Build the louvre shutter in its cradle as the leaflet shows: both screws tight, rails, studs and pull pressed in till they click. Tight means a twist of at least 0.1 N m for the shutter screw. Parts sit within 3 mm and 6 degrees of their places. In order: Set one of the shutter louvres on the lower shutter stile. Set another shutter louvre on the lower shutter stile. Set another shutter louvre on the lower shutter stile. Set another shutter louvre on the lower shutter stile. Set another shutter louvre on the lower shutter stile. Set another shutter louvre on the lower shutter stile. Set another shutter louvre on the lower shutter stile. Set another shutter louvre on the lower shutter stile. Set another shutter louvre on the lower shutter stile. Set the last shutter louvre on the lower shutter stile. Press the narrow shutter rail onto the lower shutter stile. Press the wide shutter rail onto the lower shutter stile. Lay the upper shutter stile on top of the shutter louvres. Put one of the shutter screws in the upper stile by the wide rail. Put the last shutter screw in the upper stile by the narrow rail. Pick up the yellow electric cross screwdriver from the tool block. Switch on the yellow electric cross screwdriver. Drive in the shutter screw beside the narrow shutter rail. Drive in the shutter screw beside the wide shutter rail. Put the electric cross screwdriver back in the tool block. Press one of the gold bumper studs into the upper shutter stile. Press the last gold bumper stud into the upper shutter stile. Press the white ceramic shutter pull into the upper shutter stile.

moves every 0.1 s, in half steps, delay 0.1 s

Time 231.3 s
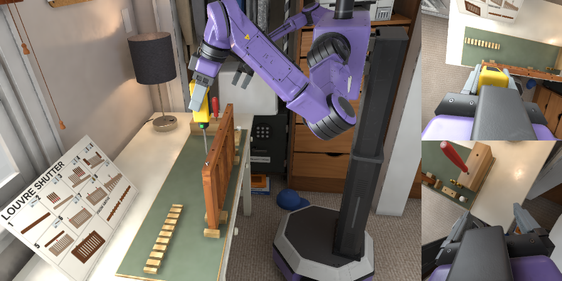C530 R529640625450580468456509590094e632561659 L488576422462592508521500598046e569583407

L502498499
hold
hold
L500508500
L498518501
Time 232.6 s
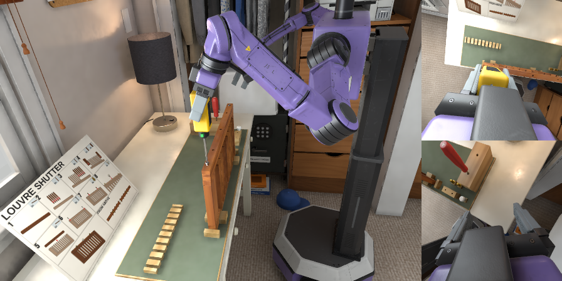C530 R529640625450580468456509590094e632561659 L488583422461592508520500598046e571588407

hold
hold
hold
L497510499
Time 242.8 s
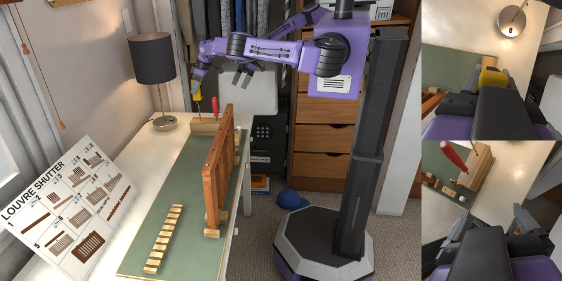C530 R529640625450580468456509590094e632562659 L473630589462592508520500598046e524563508

L499554498
L499560498
L497572499
L492578502
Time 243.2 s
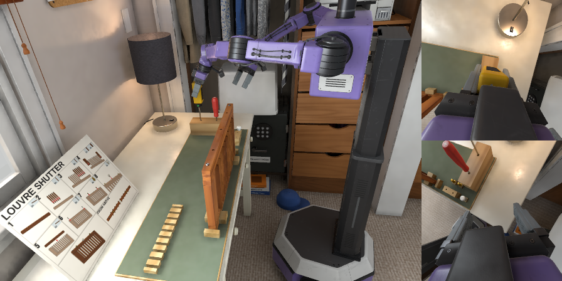C530 R531639625450580468456508590094e632561659 L474636588461592508520500598047e524567509

L493536504
L500518500502500504500
L505510497502500504516
hold
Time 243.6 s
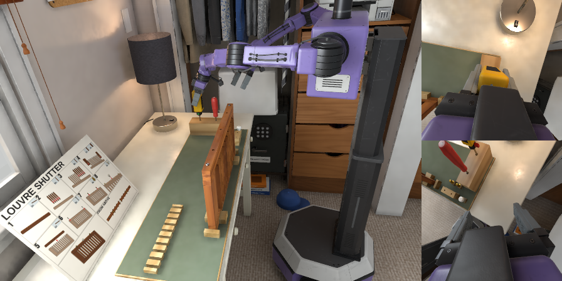C530 R529640625450580468456509590094e632561659 L473644589462592508520500598047e525570510

hold
L496506502500500500500
L500494500
L504474498
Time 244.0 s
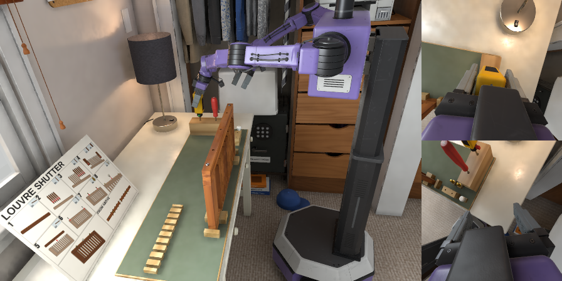C530 R529640625450580468456509590094e632561659 L473646589462592508520500598062e525570510

L505446497
L506424499e492462486
L506410499e492456481
L506404499e494456480
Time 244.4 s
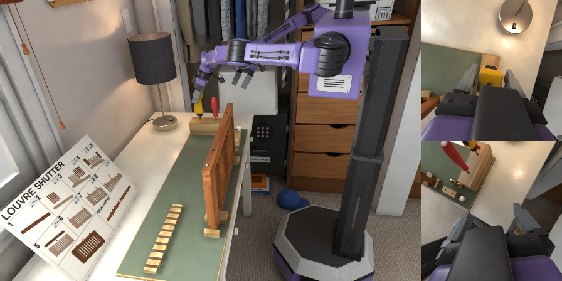C530 R529640625450580468456509590094e632562659 L474637589461592508520500598062e524564508

L511414492498494501500
L521440484493482504500
L539468470490470507500
L558492456487462509500
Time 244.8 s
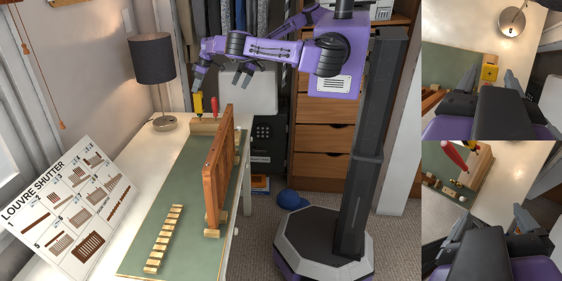C530 R529640625450580468456509590094e632562659 L477623586459591503513502599062e524557506

L577510441488458511461e506454490
L591526429490454510500e506458490
L597544423493452508500e505468493
L596560422497452506500e506476499
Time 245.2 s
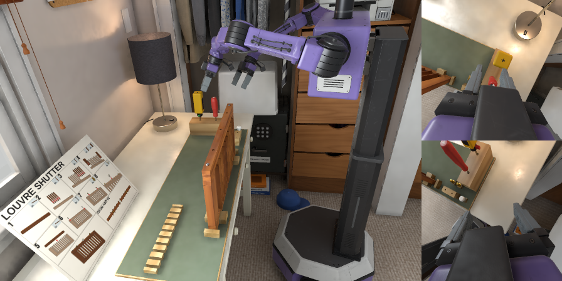C530 R529640625450580468456509590094e632562659 L489625578455589490491507599023e525549504

L588578426500452504500e504492503
L574594431504454503500e501506506
L558608438506456499500e496524505
L541620444510462497500e490542503
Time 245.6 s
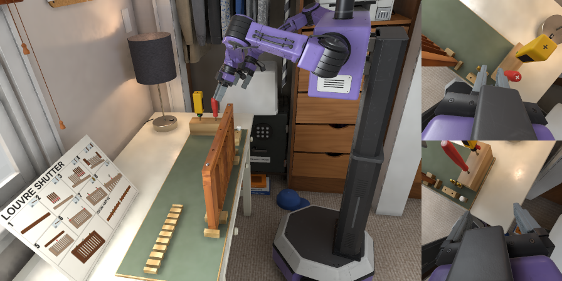C530 R529640625450580468456509590094e632562659 L504640565457588478462505592023e525549505

L526626450512468496500e487556500
L511628456512474496500e485568497
L504618464509480495500e488564495
L498598474507488496500e491560496
